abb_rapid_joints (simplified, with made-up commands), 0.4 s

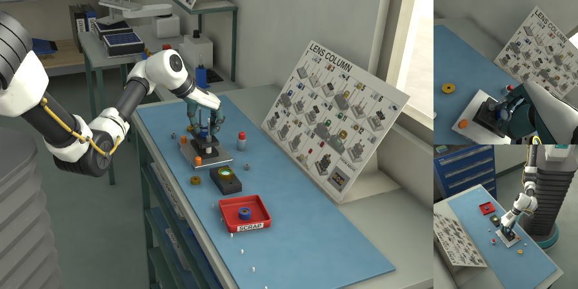R joints 29 1 77 -27 -81 48, 566 -318 962, 0 0 -100, 64 -77 0, 21, tips 14 29 124, 21 63 126, 4 66 125, -13 59 122, -28 60 109. Torso joints 459. Base. Camera -526 -709 1593, 82 27 -51, 31 -95 1
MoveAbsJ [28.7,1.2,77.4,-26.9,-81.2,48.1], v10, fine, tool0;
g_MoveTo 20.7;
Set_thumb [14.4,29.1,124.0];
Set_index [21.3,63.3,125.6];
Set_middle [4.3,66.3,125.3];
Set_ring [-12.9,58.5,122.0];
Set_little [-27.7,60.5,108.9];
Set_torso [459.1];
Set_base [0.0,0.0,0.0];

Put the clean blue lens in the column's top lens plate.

MoveAbsJ [28.4,1.0,78.0,-27.5,-81.1,48.1], v10, fine, tool0;
g_MoveTo 5.6;
Set_thumb [15.8,39.5,121.3];
Set_index [21.2,56.7,123.5];
Set_middle [3.8,62.0,123.5];
Set_little [-27.6,60.4,108.9];
Set_base [0.0,-0.1,0.0];
